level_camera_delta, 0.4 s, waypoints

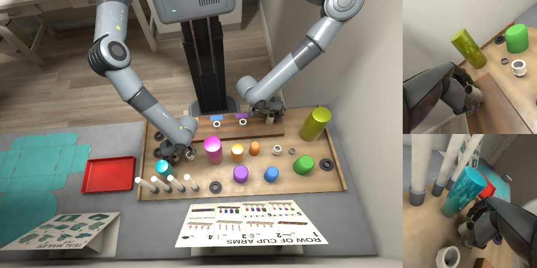R -247 889 324, 0 100 0, -97 0 -25, 50, tips 17 14 124, 27 80 125, 6 80 125, -13 40 67. L 187 844 475, 0 100 -1, -100 0 -5, 42, tips 17 -17 123, 26 -76 124, 6 -77 125, -13 -40 67. Base. Camera 948, -12 89 43, 99 14 0

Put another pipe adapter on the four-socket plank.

R499502501500500500469t500516500i498482500m500482500r500500499 L500501500499500500501t501500500i500500500m500500500r500500499
